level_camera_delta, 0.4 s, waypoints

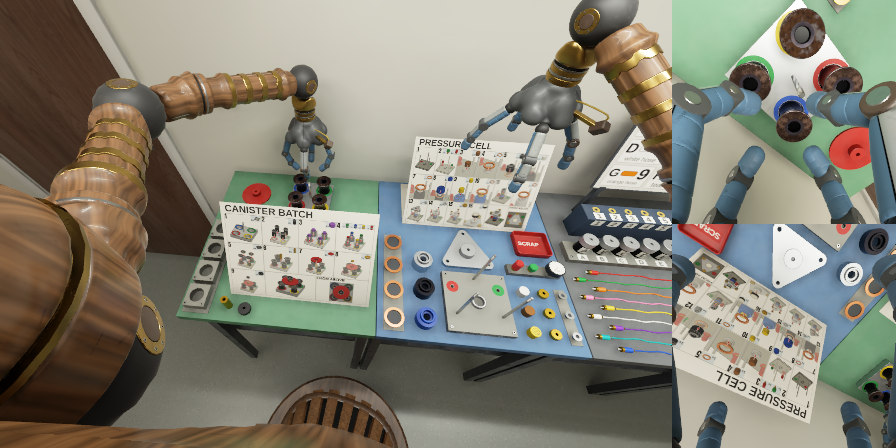R 424 479 538, 0 100 0, -95 0 31, 195, tips 0 -110 179, 109 0 179, 0 109 179, -109 0 179. L -92 706 730, -1 100 -8, -10 -8 -99, 64, tips 0 41 179, 42 0 179, 0 -42 179, -42 0 179. Base. Camera 1715, 0 82 57, 100 0 0

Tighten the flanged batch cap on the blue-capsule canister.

R500500500t500500500i500500500m500500500r500500500 L486503503503451500499t500500500i500500500m500500500r500501500 B500500500
